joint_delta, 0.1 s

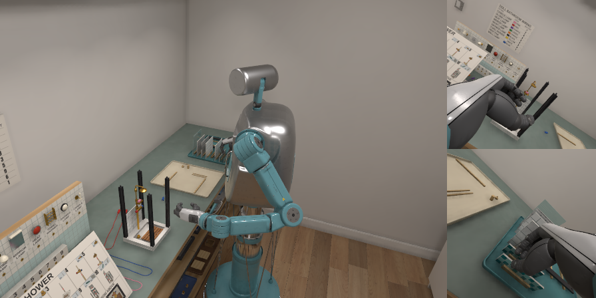R joints 139 140 -147 88 78 -32 -34, 240 -591 70, 8 -1 -100, 98 -17 8, 13, tips 15 33 125, 21 60 125, 4 61 125. L joints -41 12 43 126 108 -57 5, 268 315 281, 36 -89 -26, -93 -38 0, 31, tips 15 -23 125, 21 -70 125, 4 -70 125. Torso joints 423. Base. Camera -27 1391 1125, 13 -88 -46, -98 -17 6

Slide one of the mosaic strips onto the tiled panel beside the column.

R516511499489492493487501t500500500i500500500m500500500 L500500499499500500499499t500500500m500500500 B500500500
